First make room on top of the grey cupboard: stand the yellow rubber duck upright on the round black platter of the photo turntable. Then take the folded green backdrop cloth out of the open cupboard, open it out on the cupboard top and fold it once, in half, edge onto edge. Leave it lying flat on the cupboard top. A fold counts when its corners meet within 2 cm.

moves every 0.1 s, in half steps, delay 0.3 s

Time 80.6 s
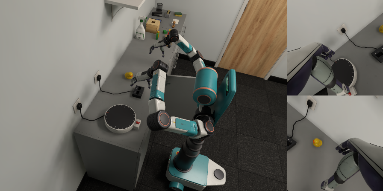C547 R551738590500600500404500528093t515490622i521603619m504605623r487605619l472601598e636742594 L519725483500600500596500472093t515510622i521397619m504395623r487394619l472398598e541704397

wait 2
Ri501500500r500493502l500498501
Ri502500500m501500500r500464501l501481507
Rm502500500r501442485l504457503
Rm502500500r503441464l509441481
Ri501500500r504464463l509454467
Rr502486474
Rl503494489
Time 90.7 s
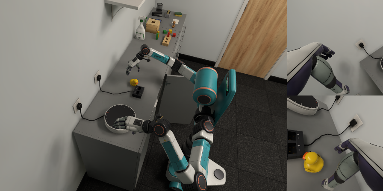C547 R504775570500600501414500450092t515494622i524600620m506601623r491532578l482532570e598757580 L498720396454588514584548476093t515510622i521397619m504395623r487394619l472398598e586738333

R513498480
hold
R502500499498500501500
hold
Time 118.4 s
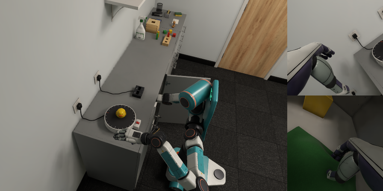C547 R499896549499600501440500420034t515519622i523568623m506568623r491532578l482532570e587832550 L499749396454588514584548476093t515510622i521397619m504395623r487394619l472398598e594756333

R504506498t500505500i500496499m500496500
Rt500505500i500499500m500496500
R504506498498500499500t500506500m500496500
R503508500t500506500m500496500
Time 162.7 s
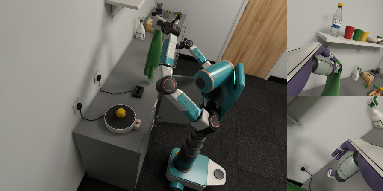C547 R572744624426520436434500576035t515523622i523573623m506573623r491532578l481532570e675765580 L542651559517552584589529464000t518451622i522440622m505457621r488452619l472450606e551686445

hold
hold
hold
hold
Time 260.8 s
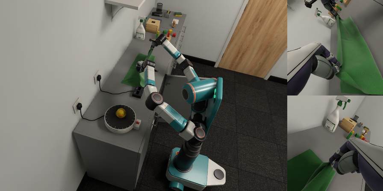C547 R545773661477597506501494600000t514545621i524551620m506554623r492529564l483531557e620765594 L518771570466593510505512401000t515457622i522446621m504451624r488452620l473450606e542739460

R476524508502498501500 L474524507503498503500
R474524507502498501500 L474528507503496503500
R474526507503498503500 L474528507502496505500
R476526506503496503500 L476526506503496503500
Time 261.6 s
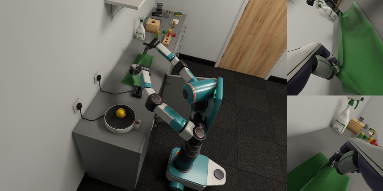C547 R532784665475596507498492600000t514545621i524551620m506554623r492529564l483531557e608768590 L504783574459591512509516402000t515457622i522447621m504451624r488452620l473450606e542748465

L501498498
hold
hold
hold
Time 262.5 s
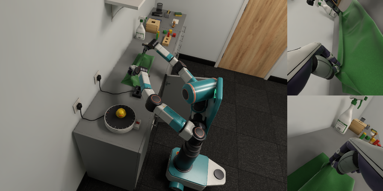C547 R529787666474596508497491600000t514545621i524551620m506554623r492529564l483531557e606769590 L502786575458590512509518402000t515457622i522447621m504451624r488452620l473450606e542750466

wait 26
R517482496498502499500 L517480494499502497500
R531464491497502497500 L534460490496504494500
R541454488498502495500 L544448487496506494500
R544454487498504495500 L546448486496506494500
R544456487498504495500e514494508 L546450486494506493500e503460486
R548458486498504495500e534482511 L551450485495506492500
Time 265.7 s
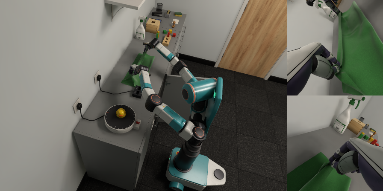C547 R533783665475597507498492600000t514545621i524551620m506554623r492529564l483531557e608768591 L505782574460591512508516402000t515457622i522447621m504451624r488452620l473450606e542747465

R553466486498502495500 L553456484495506492500
R555472485498502495500 L554468482495506492500
R553478484498502495500 L556474483497506492500e501472487
R558488484498502495500 L558482484497506492500
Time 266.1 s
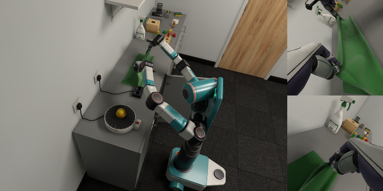C547 R542773662479598506500494600000t514545621i524551620m506554623r492529564l483531557e615765593 L516771571465593510504513401000t515457622i522446621m504451624r488452620l473450606e542740462

R560496482498500495500 L558490484495504492500
R558502484498500495500 L556498483495504492500
R548506486498500495500 L546502486498504493500
R539510487496500494500 L537506488498502495500
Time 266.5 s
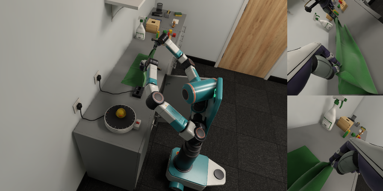C547 R555769659483598506502495600000t514545621i524551620m506554623r492529564l483531557e625764595 L529765567471595509500509400000t515457622i522447621m504451624r488452620l473450606e542734458

R531516491 L529512492
R524520494498500495500 L519514495
R505518498 L501512498502498501500e498498495
R483514504500500496500 L481508504
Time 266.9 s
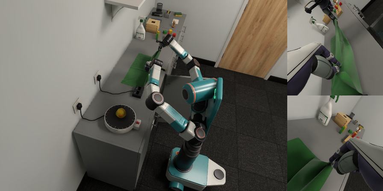C547 R566771655487599504502496600000t514545621i524551620m506554623r492529564l483531557e637765596 L539766564476597507499507400000t515457622i522446621m504451624r488452620l473450606e542733456

R466504510499500497500 L465502508501496503500
R454498513 L456498513502496505500
R452500514 L452498514504496506500
R452504514 L452502514504496506500
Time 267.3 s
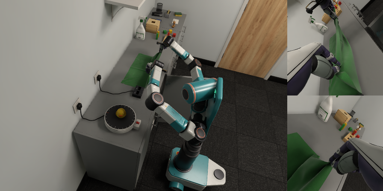C547 R567775655490599503502497600000t514545621i524551620m506554623r492529564l483531557e638765596 L540769564476597507499507400000t515457622i522446621m504451624r488452620l473450606e541733456

R454508513 L452508514503496508500
R459512512 L452512514503494508500e505506510
R462516511 L454516513503494508500
R462518509 L457520511505496508500
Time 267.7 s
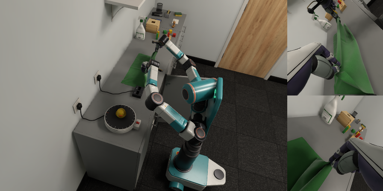C547 R557775658490599502502498600000t514545621i524551620m506554623r492529564l483531557e625766595 L529769567472596508502509400000t515457622i522447621m504451624r488452620l473450606e541736458

R462520509 L457526511503496508500
R466522510 L460526510504496506500
R471524508 L466528510502496505500
R474522507 L469528507503496503500
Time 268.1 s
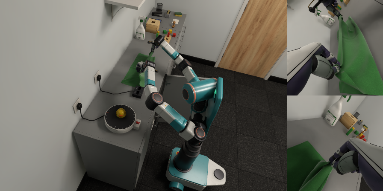C547 R548779661490599502502498600000t514545621i524551620m506554623r492529564l483531557e615766593 L519773570466594510505512401000t515457622i522447621m504451624r488452620l473450606e542739460

R476524508501500503500 L474530507503496503500
R476524506 L474532507
R480522507501500503500 L476532508502496501500
R481520505 L478526507
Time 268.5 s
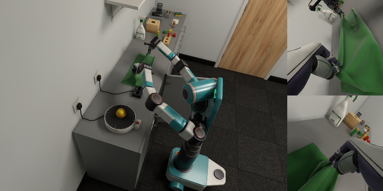C547 R541784663490599502502498600000t514545621i524551620m506554623r492529564l483531557e608766590 L510779572463592511508515401000t515457622i522447621m504451624r488452620l473450606e542744463

R489510502502500501500 L489514502502498501500
hold
R503498499
hold
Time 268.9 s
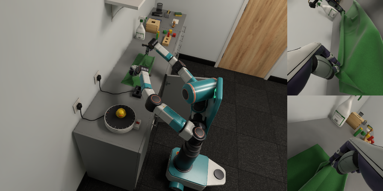C547 R536790664489599503501498600000t514545621i524551620m506554623r492529564l483531557e603767589 L504786574462592511510516402000t515457622i522447621m504451624r488452620l473450606e542750466

hold
hold
hold
hold
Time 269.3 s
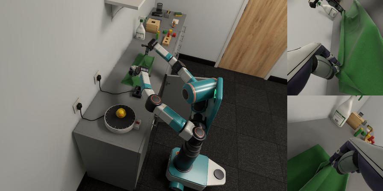C547 R535790664488599503501497600000t514545621i524551620m506554623r492529564l483531557e603767589 L504787574461592511511517402000t515457622i522447621m504451624r488452620l473450606e542750465

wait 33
L496508500501500503500
L489518502500500504500
L486522503
L488520504501500503500e499526502
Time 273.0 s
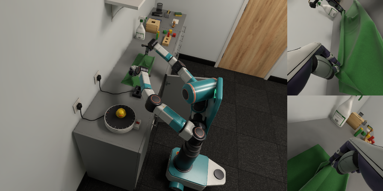C547 R535790664488599503501497600000t514545621i524551620m506554623r492529564l483531557e603767589 L504787574461592511511517402000t515457622i522447621m504451624r488452620l473450606e542750465

L489518502500500504500e499524504
L487518499500500504500e499514502
L493508502
hold
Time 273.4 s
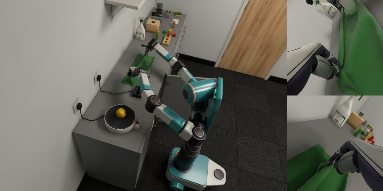C547 R535790664488599503501497600000t514545621i524551620m506554623r492529564l483531557e603767589 L501791575459591512510517402000t515457622i522447621m504451624r488452620l473450606e542754467

hold
hold
L501498498
Lt507461474i497524488m502513492r500499500l501501500
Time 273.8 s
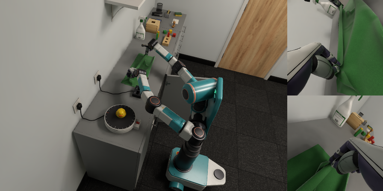C547 R535790664488599503501497600000t514545621i524551620m506554623r492529564l483531557e603767589 L499793575457590512510518402000t515457622i522447621m504451624r488452620l473450606e542756467

Lt504477487i498512495m501500498r499492501l499494502
Lt501503497i499492501m499486500r499481501l498483503
Lt500520501i499486502m500480500r500480500l499481502
Lt501523501i498481502m501483500r501487499l501483500
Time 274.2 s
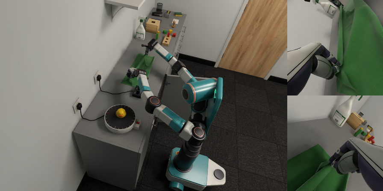C547 R535790664488599503501497600000t514545621i524551620m506554623r492529564l483531557e603767589 L499794575458590512510518402000t514457622i522446621m503451624r488452620l473451606e542756467

Lm501489499r501493499
Lt500506500i500495500r500495499l501494499
hold
hold
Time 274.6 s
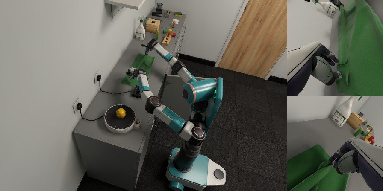C547 R535790664488599503501497600000t514545621i524551620m506554623r492529564l483531557e603767589 L499794575457590512510518402030t515475622i521429623m504430623r487431620l472429608e542756467

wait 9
L498496499
L490486498502498501500
L482474497504496501500
L480470497503496503500
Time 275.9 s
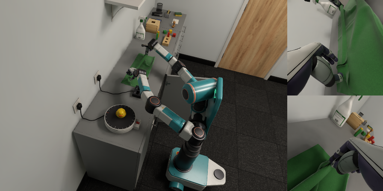C547 R535790664488599503501497600000t514545621i524551620m506554623r492529564l483531557e603767589 L499793575458590512510518402036t515478622i521427623m504427623r487427619l472425608e542756467

L482470497503496503500
L487466495503496503500
L498458489
L512448479501498498500
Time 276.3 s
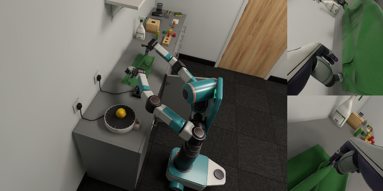C547 R535790664488599503501497600000t514545621i524551620m506554623r492529564l483531557e603767589 L496789575456589513512520403036t515478622i521427623m504427623r487427619l472425608e542755467

L523444473
L529440470499500497500e488452463
L530444471500500496500
L526452476500500496500
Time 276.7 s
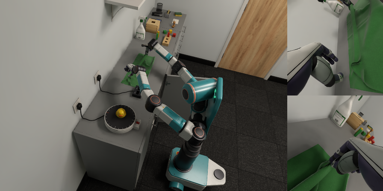C547 R535790665488599503501497600000t514545621i524551620m506554623r492529564l483531557e603767589 L495780573455589513514521403036t515478622i521427623m504427623r487427619l472425608e541750465

L520464482
L510482491499500497500
hold
hold
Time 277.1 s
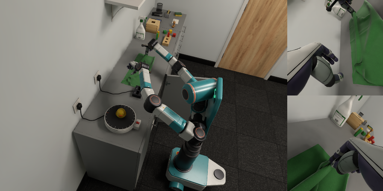C547 R535790664488599503501497600000t514545621i524551620m506554623r492529564l483531557e603767589 L502768567457590513514521403036t515478622i521427623m504427623r487427619l472425608e539741457

hold
hold
R491508501
R481516504501500503500
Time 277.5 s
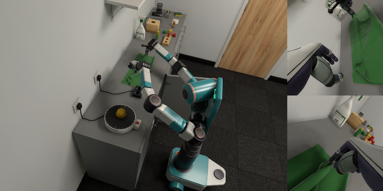C547 R535790664488599503501497600000t514545621i524551620m506554623r492529564l483531557e603767589 L503766565458590512515520403036t515478622i521427623m504427623r487427619l472425608e539740456

R478518502500500504500
R482516502500500504500
R489508502
R497502501502500501500
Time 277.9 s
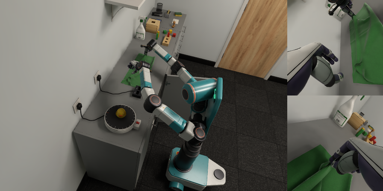C547 R532793665487599504501497600000t514545621i524551620m506554623r492529564l483531557e601767588 L503766565458590512515520403036t515478622i521427623m504427623r487427619l472425608e539740456

hold
hold
hold
Rt508536476i494482491m499481488l500500501
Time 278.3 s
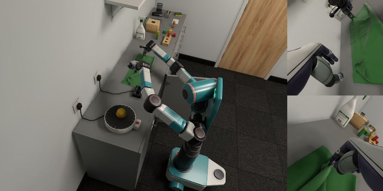C547 R530794665486599504501496600000t514545621i524551620m506554623r492529564l483531557e599768587 L503766565458590512515520403036t515478622i521427623m504427623r487427619l472425608e539740456

Rt504516490i498496498m500494495r500500503l500500502
Rt501488500i500514503m501512500r499502510l500500508
Rt501478501i501518503m501514500r499501509l500501512
Rt500475502i500519502m500519501
Rt500485501i499510500m500510500r500501503
Rt500495500m500504500r500501503
